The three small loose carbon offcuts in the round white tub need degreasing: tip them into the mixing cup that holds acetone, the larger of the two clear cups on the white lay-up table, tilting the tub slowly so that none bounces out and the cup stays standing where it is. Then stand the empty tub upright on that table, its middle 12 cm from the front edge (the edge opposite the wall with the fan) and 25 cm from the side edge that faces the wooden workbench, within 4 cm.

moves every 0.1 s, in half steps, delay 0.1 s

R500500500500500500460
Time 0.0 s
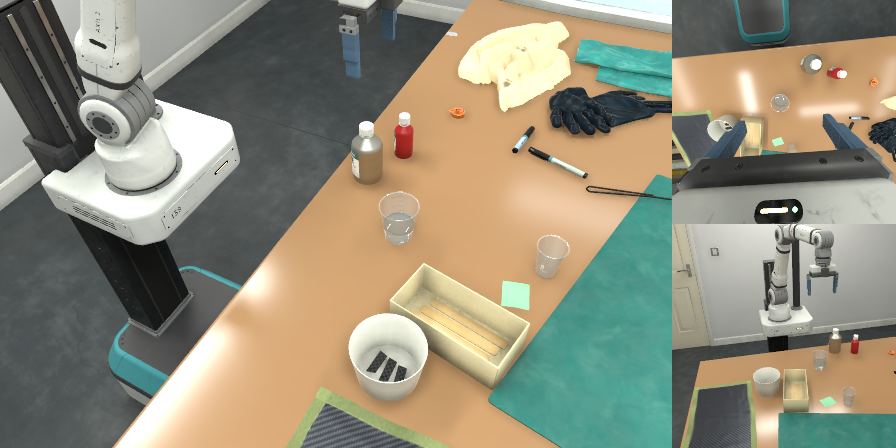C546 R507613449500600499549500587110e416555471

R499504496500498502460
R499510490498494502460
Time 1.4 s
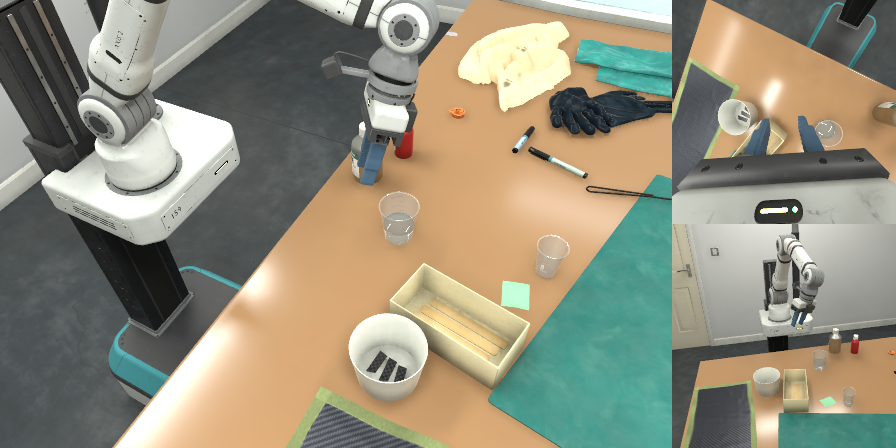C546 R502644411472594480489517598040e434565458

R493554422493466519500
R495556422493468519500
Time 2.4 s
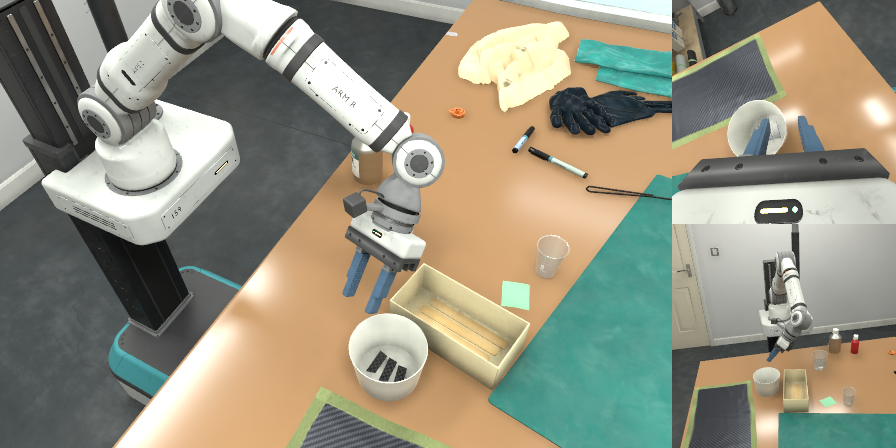C546 R498675374461578451432512572040e449582443

R497514492496492503500
hold
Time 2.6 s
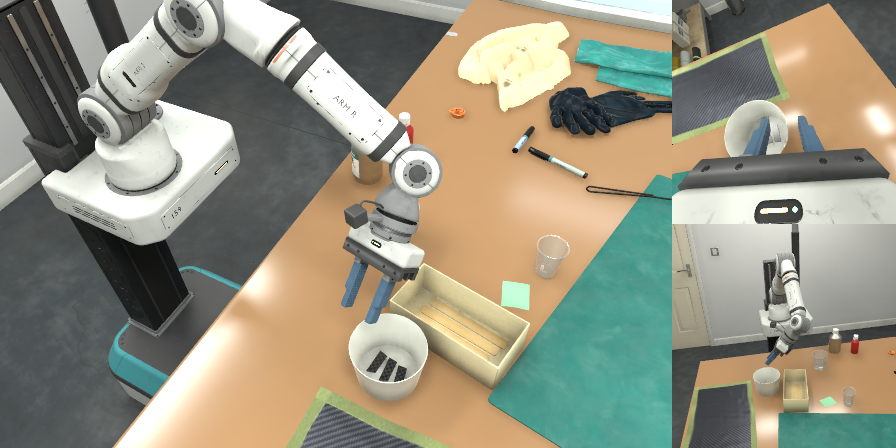C546 R497677373462577448429512569040e450583442

R500500500
hold
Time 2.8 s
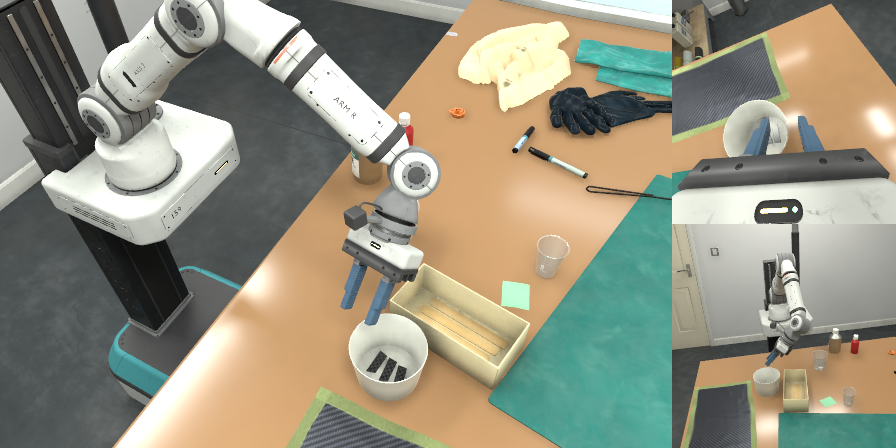C546 R497677373463576447428512568040e450584442

hold
R500504498
R499512496
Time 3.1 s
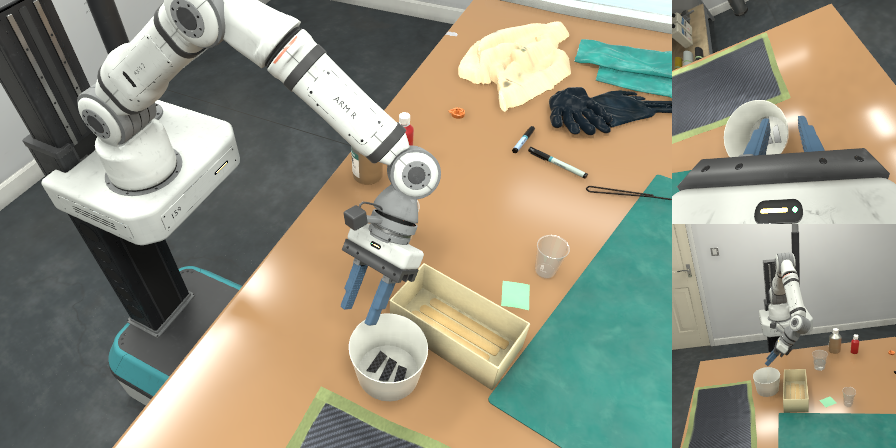C546 R497677373463576447428512568040e450584442

R499524492
R497538490
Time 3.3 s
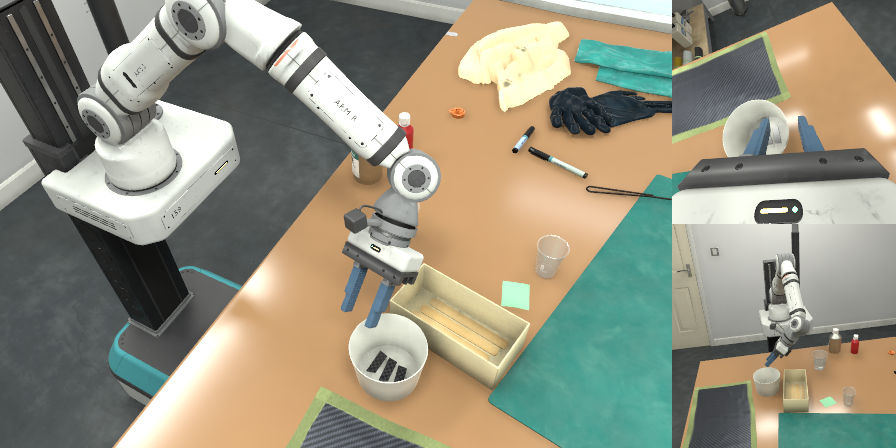C546 R497680372463576447428512569040e451585441

R494546489
R492546489
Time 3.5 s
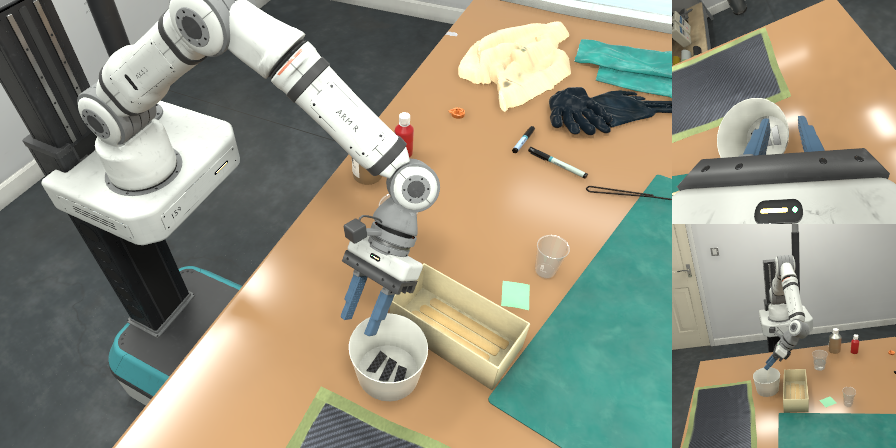C546 R497684371463576447428512569040e452586440

R490538489
R493524491
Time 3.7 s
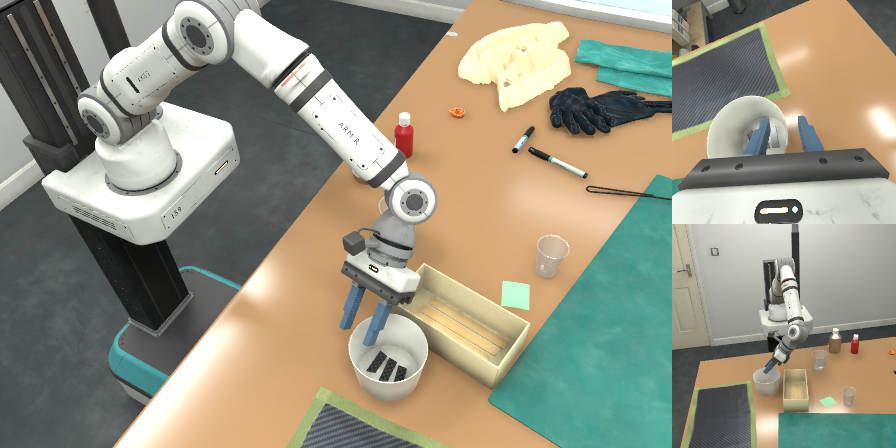C546 R496689370463576447428512569040e453588439

R495512495
hold
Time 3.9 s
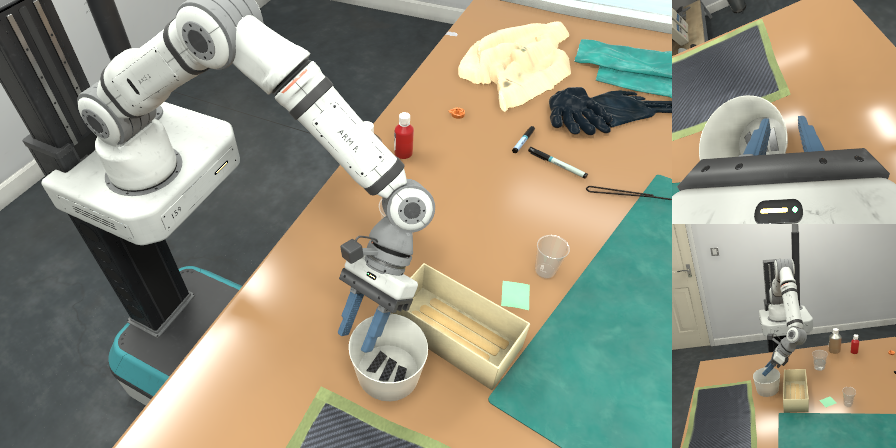C546 R495691369463576447428512569040e453590438

hold
R500500502500500500460
hold
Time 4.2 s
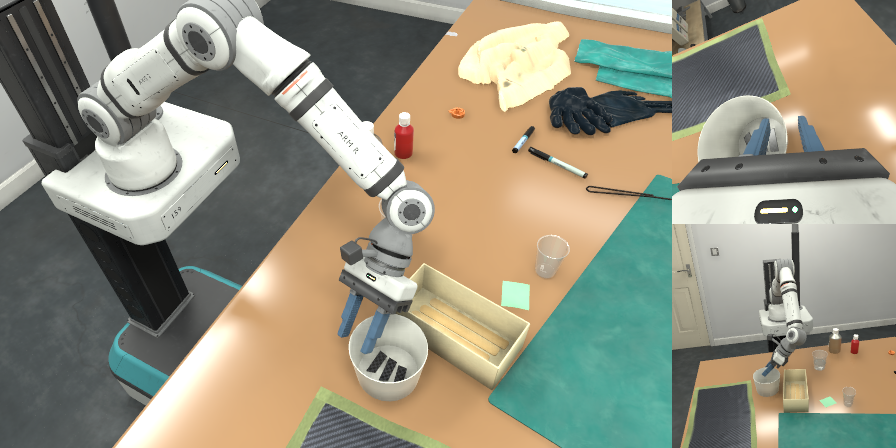C546 R495691369463576447428512569040e453590437

R500500500
hold
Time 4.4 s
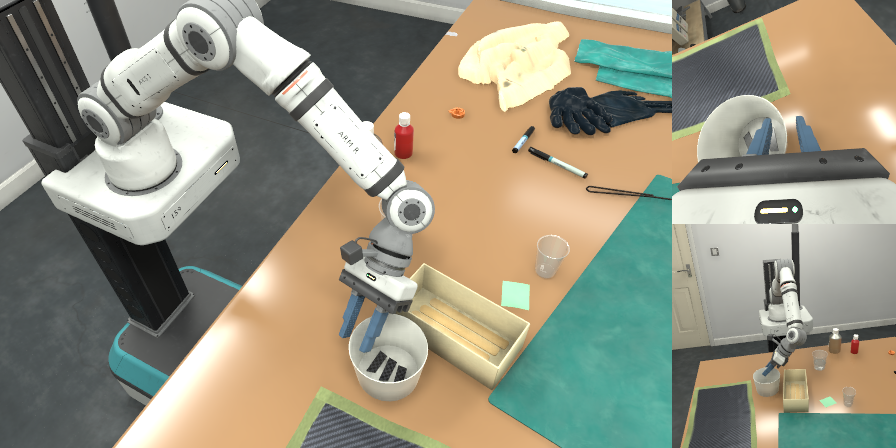C546 R495691369463576447428512569030e453590438

hold
hold
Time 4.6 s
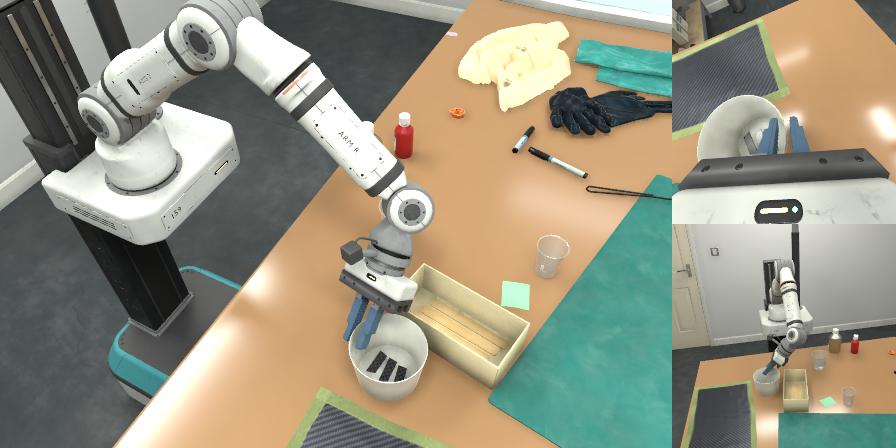C546 R495691369463576447428512569012e453590438

hold
hold
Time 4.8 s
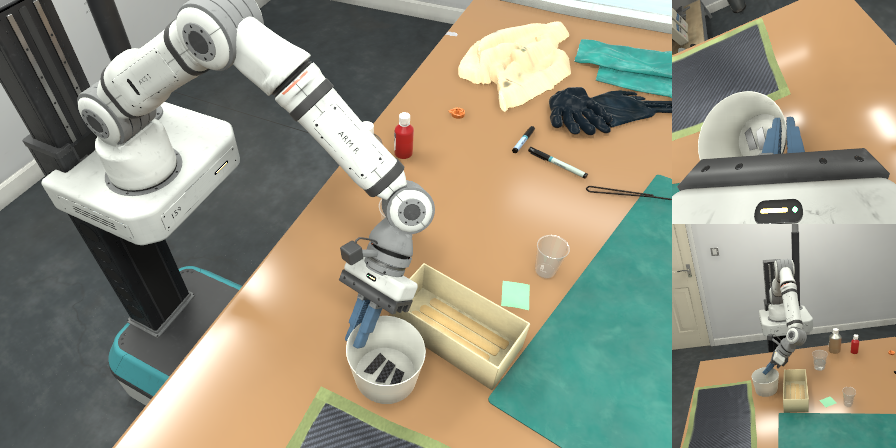C546 R495691369463576447428512569007e453590438

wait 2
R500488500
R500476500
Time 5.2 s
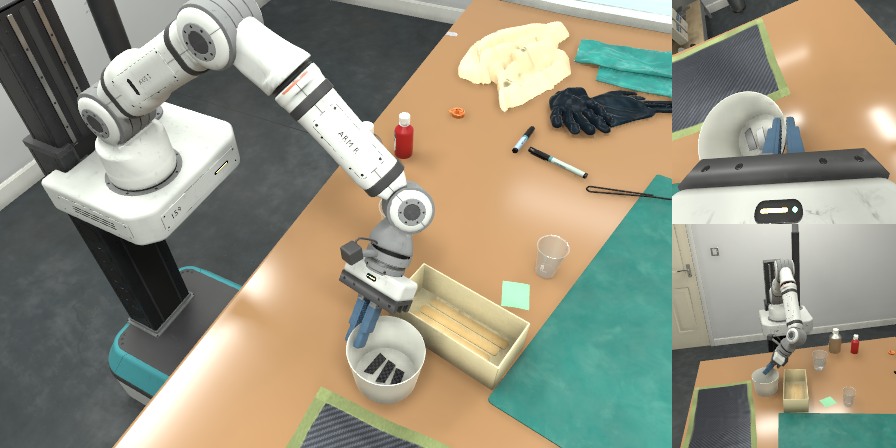C546 R495691369463576447428512569007e453590437

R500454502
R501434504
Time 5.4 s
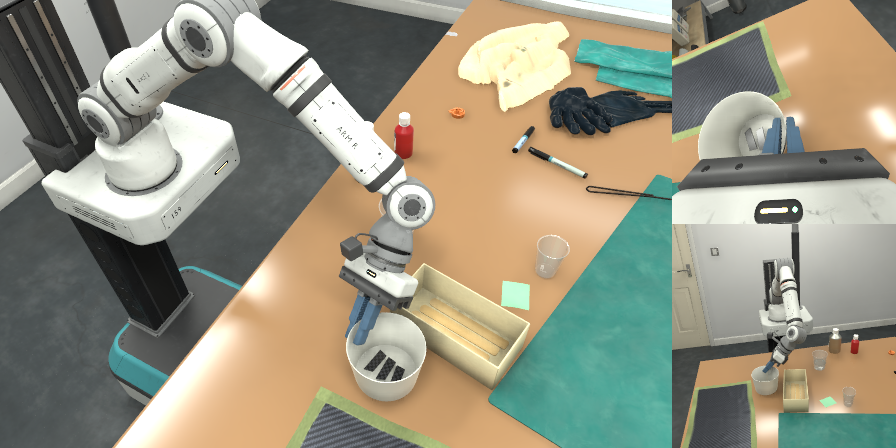C546 R495688369463576447428512568008e453589438

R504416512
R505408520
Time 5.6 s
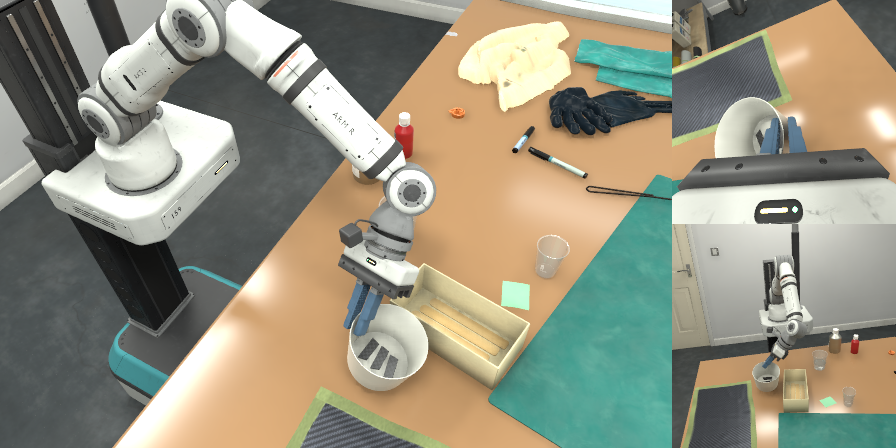C546 R495680369463576447428512568012e451586439

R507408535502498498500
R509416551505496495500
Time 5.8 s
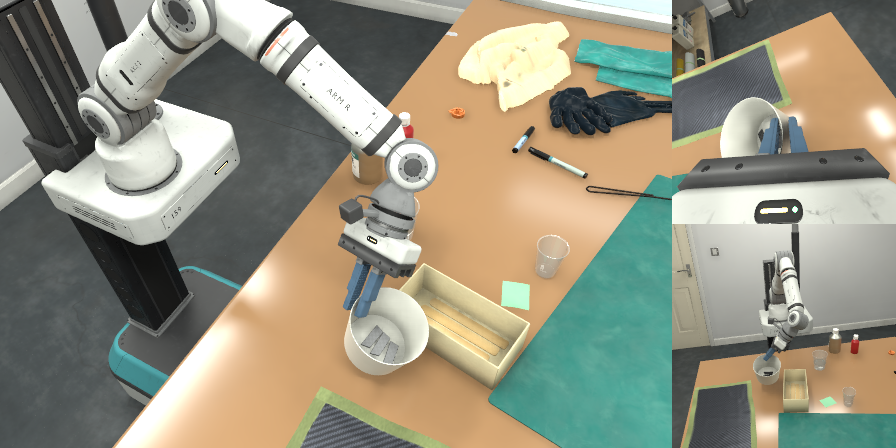C546 R496670372463577447428512568014e448581442

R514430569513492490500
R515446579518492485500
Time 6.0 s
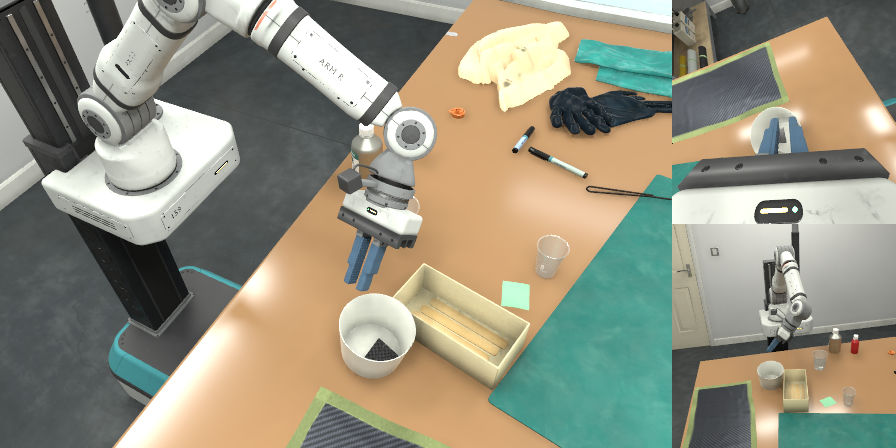C546 R497661378466579449427512567014e444576446

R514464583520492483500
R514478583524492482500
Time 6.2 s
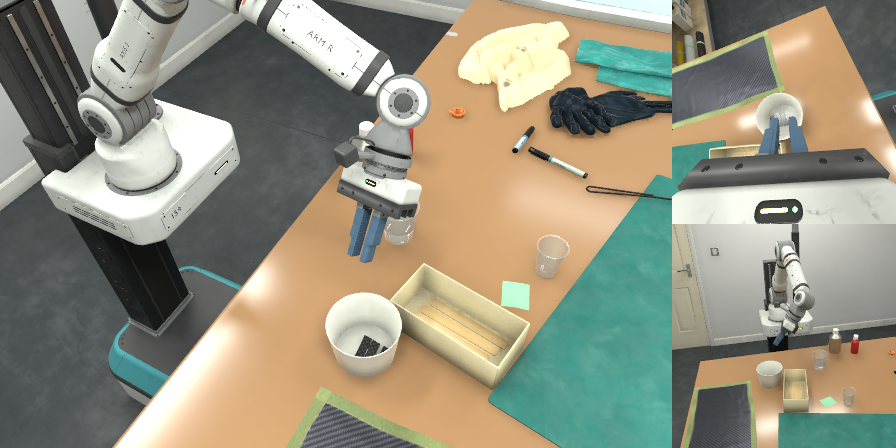C546 R499656387473584453425512565013e440571451

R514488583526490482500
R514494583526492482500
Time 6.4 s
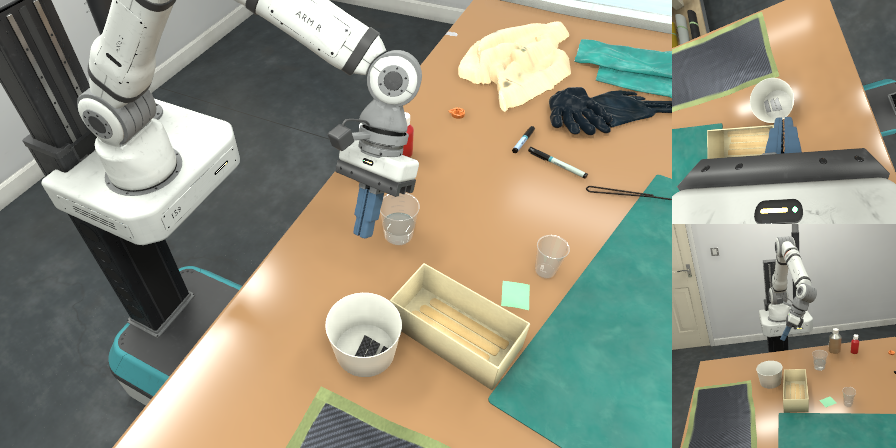C546 R501654396480589460424512564000e436567455

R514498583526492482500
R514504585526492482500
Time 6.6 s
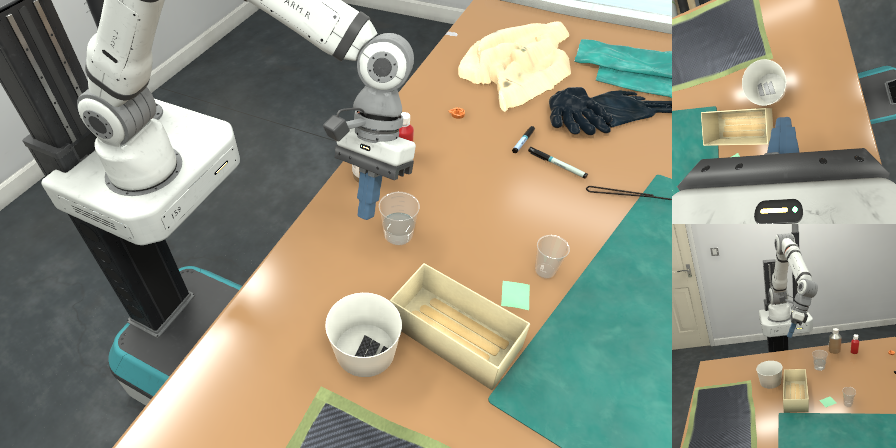C546 R502654405487594467423511563000e432564457

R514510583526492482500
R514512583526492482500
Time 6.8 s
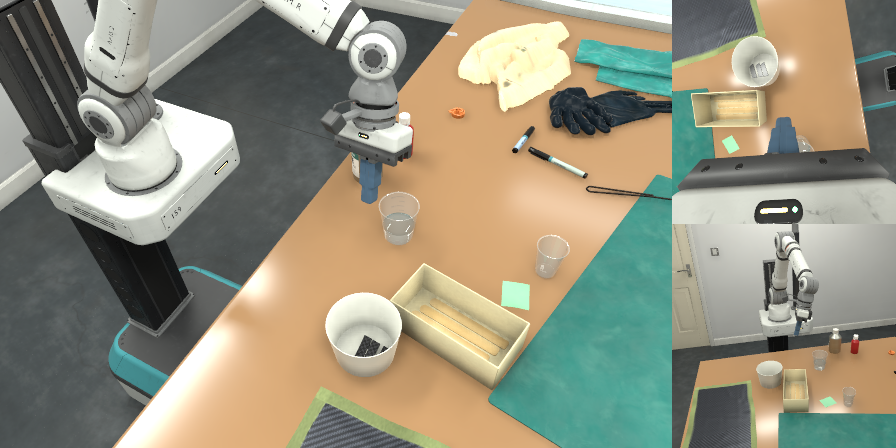C546 R504654414494597476421510561000e429562460

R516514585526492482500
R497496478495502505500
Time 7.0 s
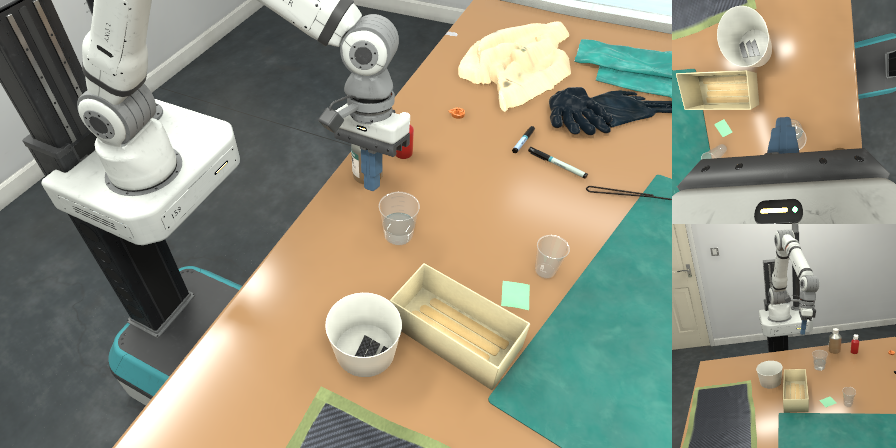C546 R506656423501599485420510559000e426560462

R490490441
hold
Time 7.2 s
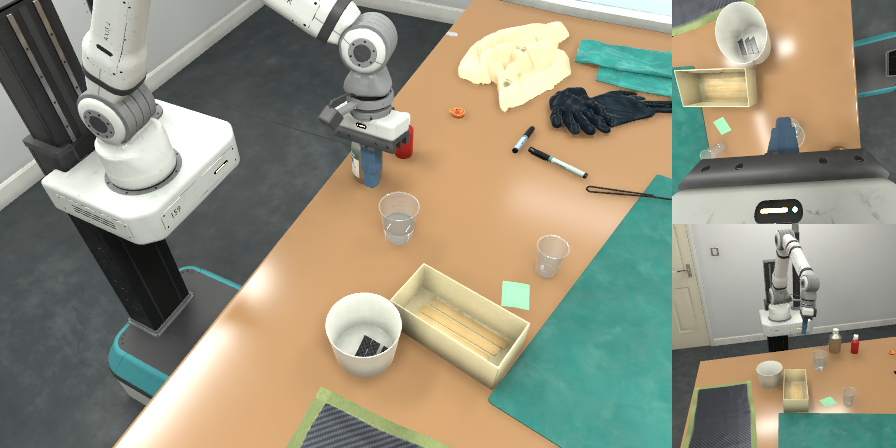C546 R505655419498598480421510560000e426560462

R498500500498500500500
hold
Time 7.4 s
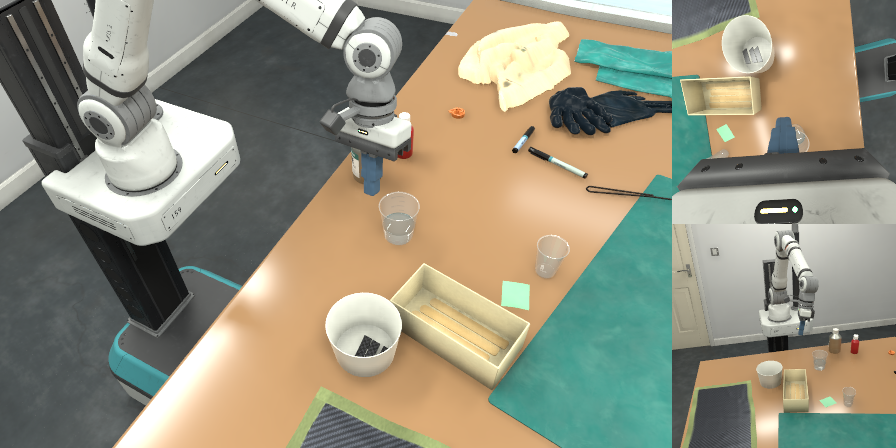C546 R505655418497598480421510560000e427561461

R499502496498500500540
R496508486496500503500
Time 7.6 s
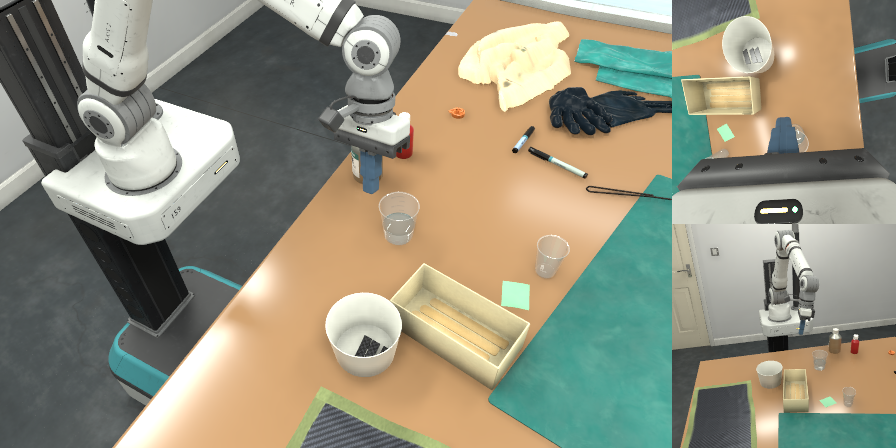C546 R505655418497598479421511560000e427560462

R489514477493500505500
R478524459487500508500
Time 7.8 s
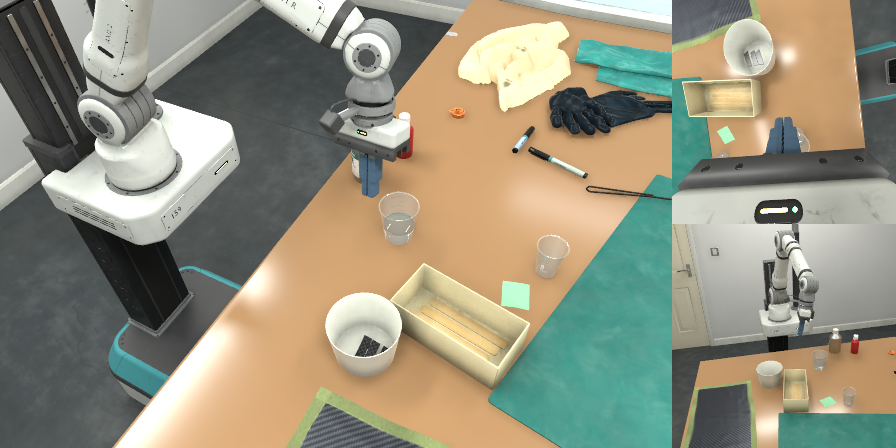C546 R504656416496597478421511560006e427561461

R469532440482500513500
R460538421474498516500
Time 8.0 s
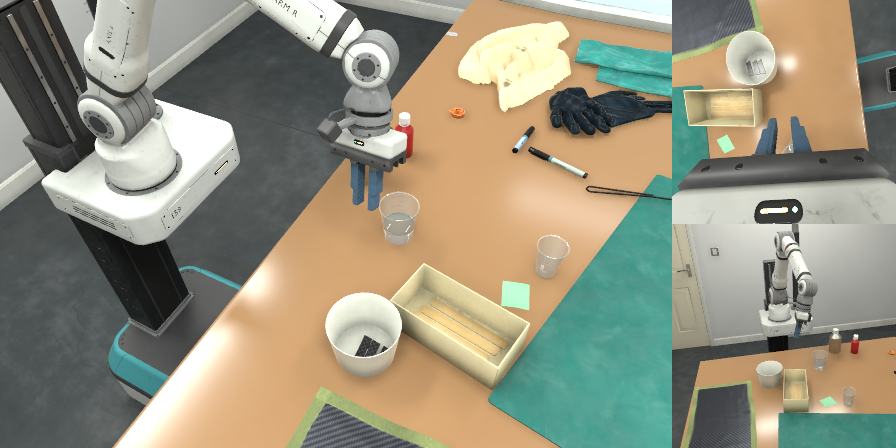C546 R501659411493596473420511559024e428561460

R455544407470498518500
R454548404469498521500
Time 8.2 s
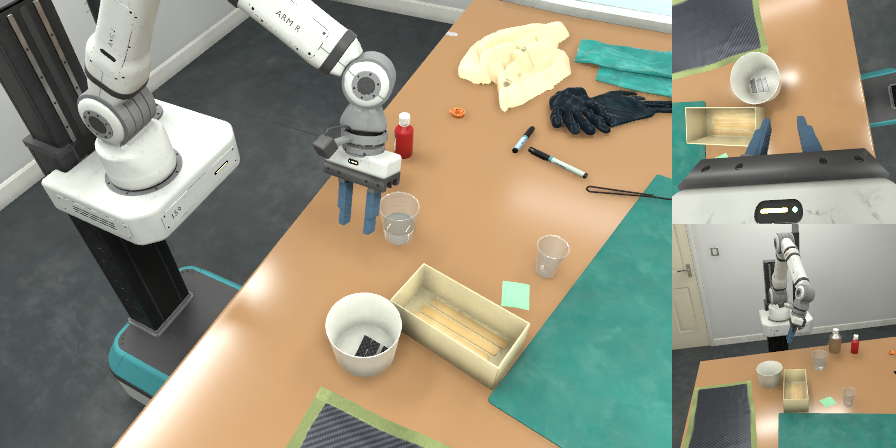C546 R497663402487592463419512558040e430563458

R459550409469498521500
R467548426472498516500
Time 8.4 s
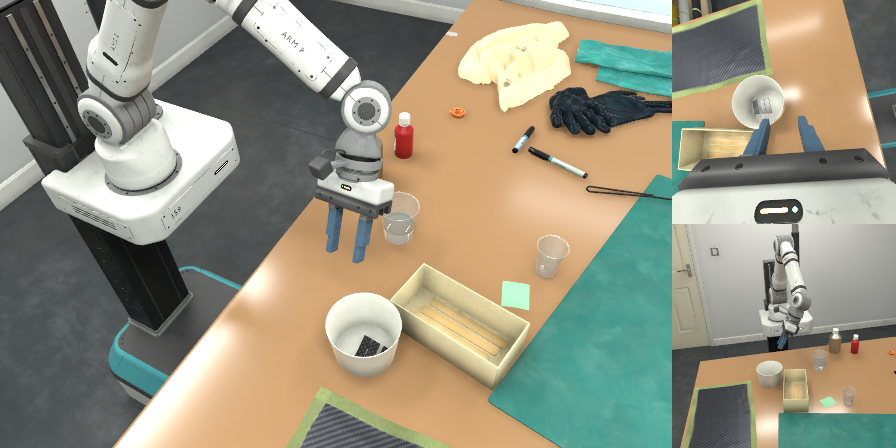C546 R492668392480586453418512556040e433565455

R476542447478500513500
R486530472485500508500
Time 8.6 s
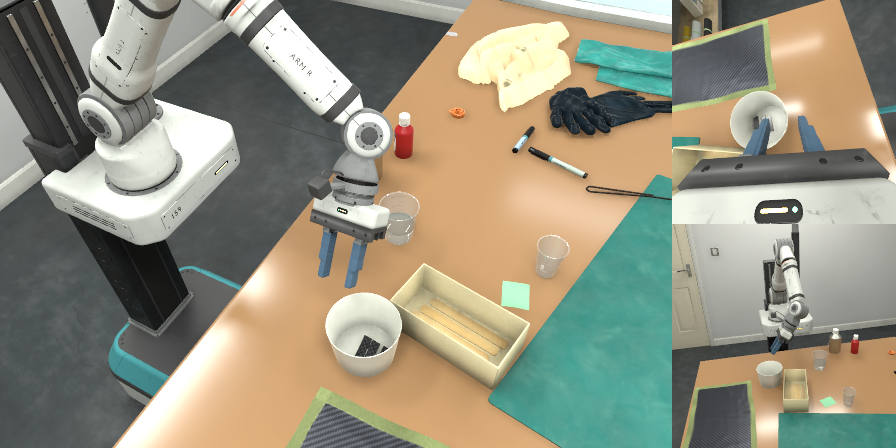C546 R489674384476580446417512554040e437569451

R496518486491500505500
R497508496
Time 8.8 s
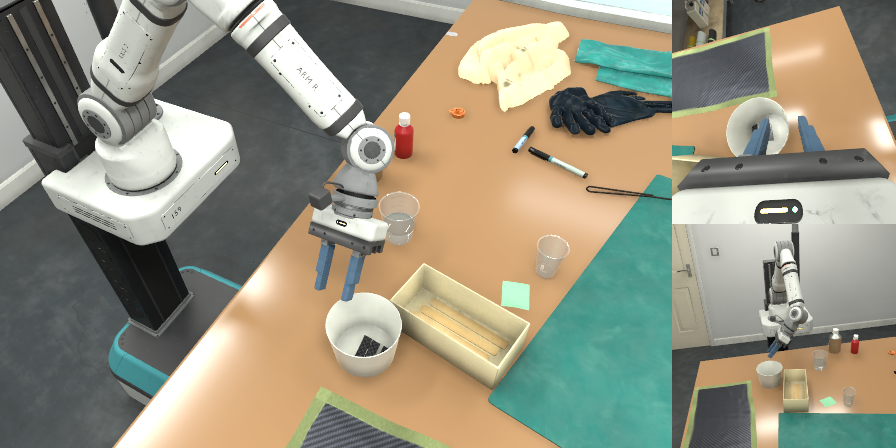C546 R488677382474577442417512554040e439571449

hold
hold
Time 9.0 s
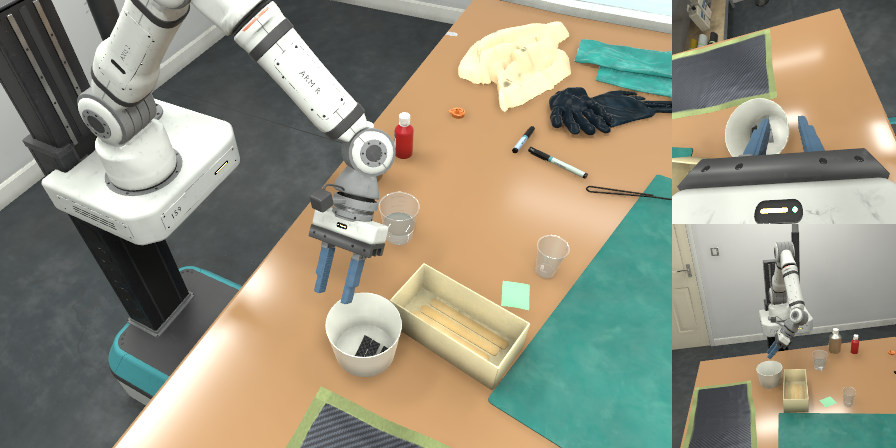C546 R487677382473576441417512554040e440572449

hold
R500500500
R500502498
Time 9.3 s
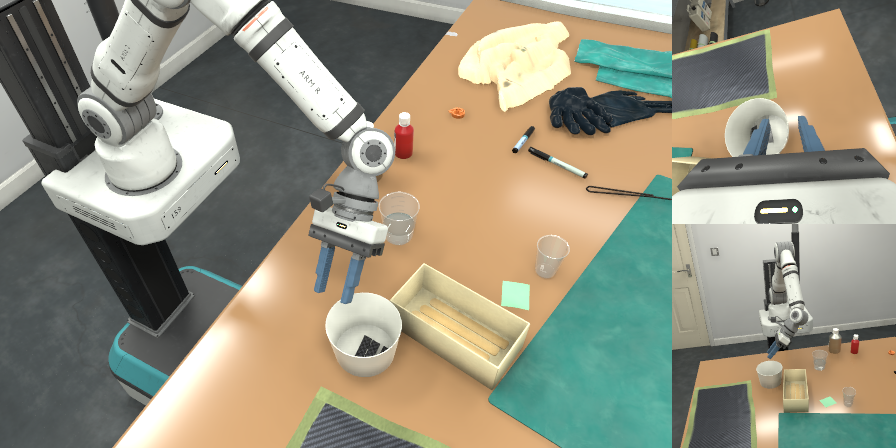C546 R487677382473576441417512554040e440572449

R500508498
R499518496
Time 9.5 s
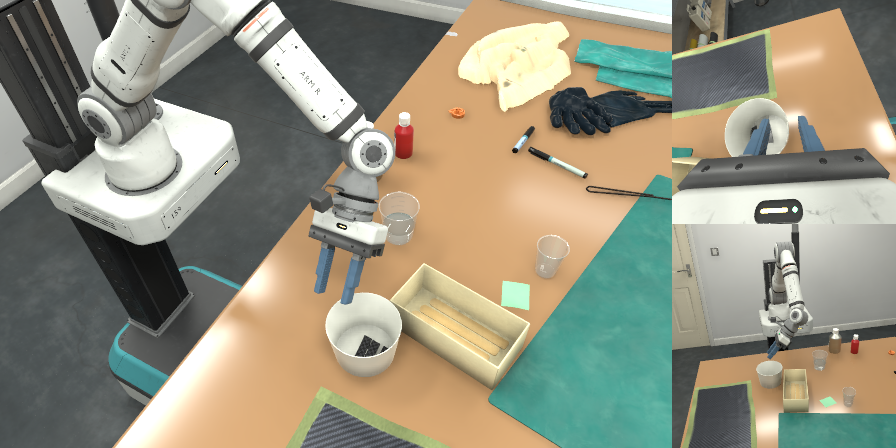C546 R487678381473576441417512554040e441572449

R497532492
R496542488
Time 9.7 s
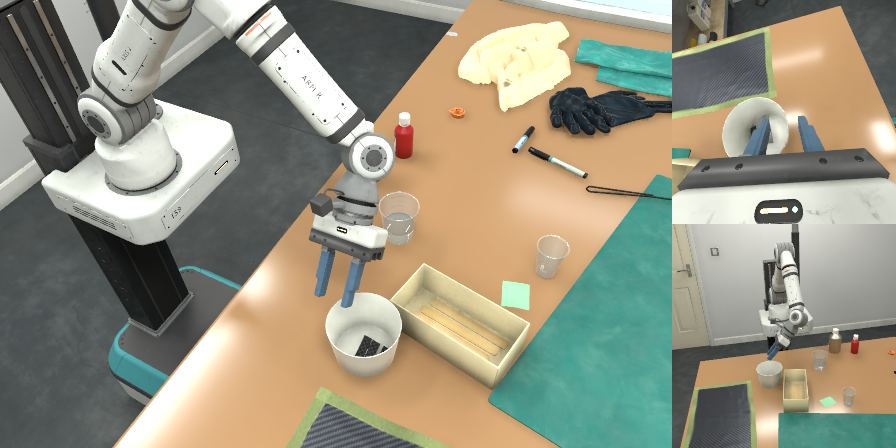C546 R487680381473576441417512554040e441573448

R494544485
R492542485
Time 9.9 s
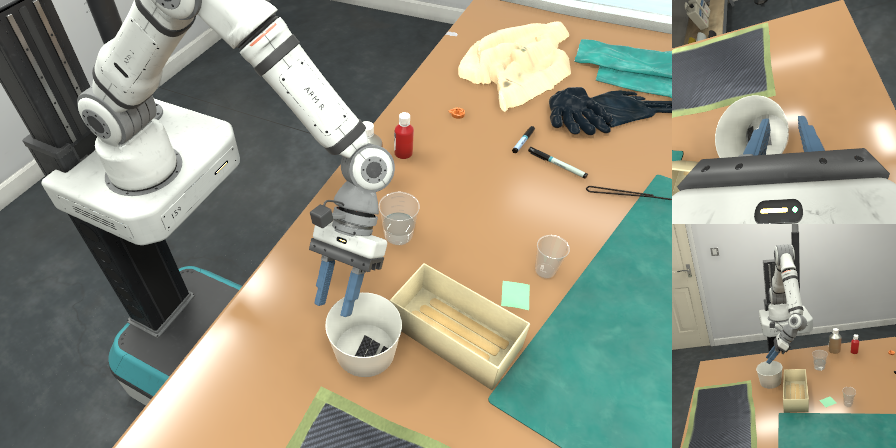C546 R487685380473576441417512554040e443575447

R494530489
R497518494
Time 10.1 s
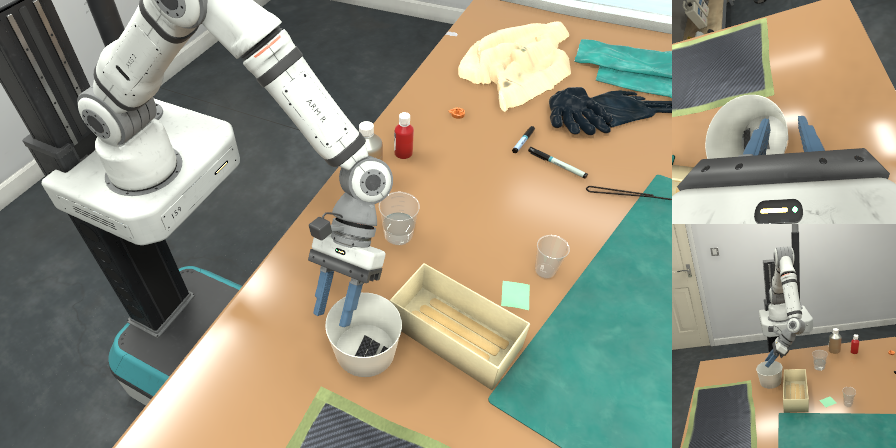C546 R486689378473576441417512554040e445577445

R500508498
R500502500
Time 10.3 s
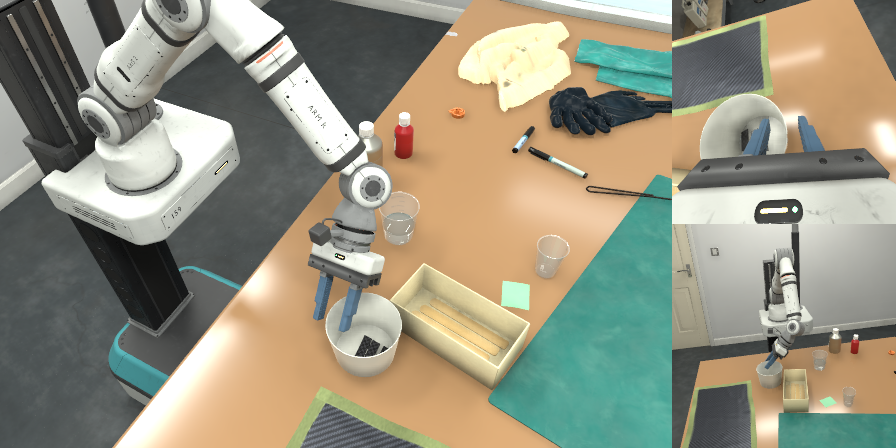C546 R486691377473576441417512554040e446578444

hold
R500498500500500500460
hold
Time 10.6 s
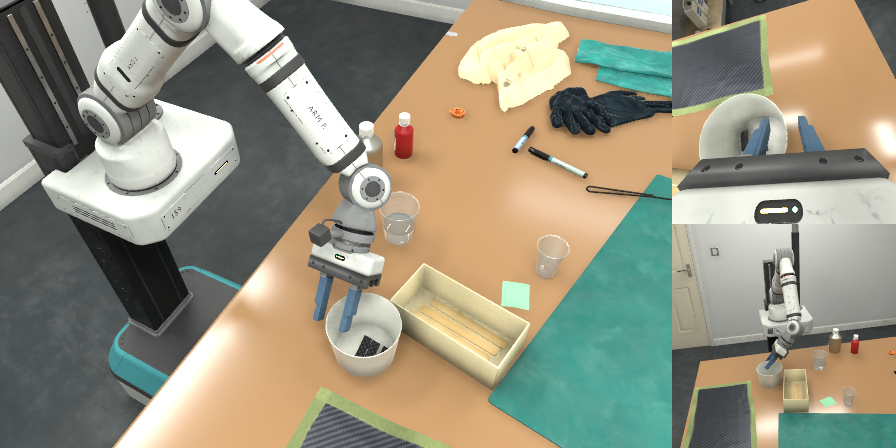C546 R486691377473576441417512554040e446579444

hold
hold
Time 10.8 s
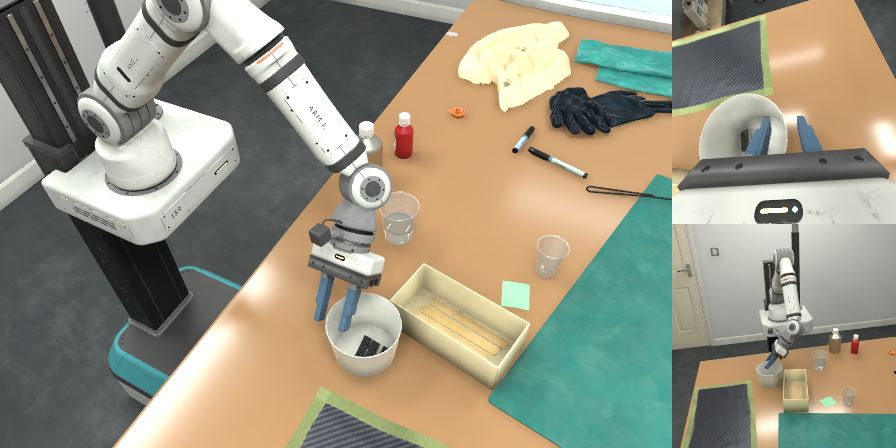C546 R486691377473576441417512554033e446579444

hold
hold
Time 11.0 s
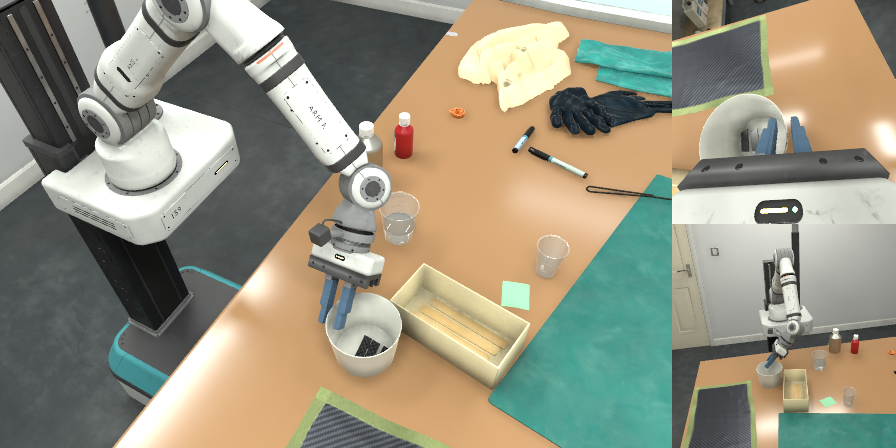C546 R486691377473576441417512554015e446579444

hold
hold
